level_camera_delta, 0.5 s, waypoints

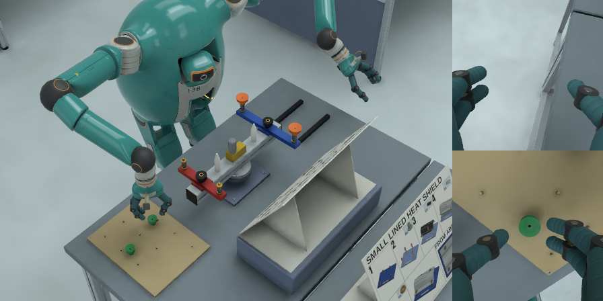R -264 1500 1166, 0 100 -1, -100 0 -9, 42, tips 0 -30 145, 12 29 147, -12 29 147. L 466 1460 1668, 66 67 -33, -46 1 -89, 90, tips 0 54 146, 12 -53 147, -12 -53 146. Base. Camera 1560, -2 73 69, 100 3 0

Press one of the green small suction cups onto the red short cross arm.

R500523502500500500487t500506499i500495499m500495499 L500500500500500500501t500500500i500500500m500500501 B500500500
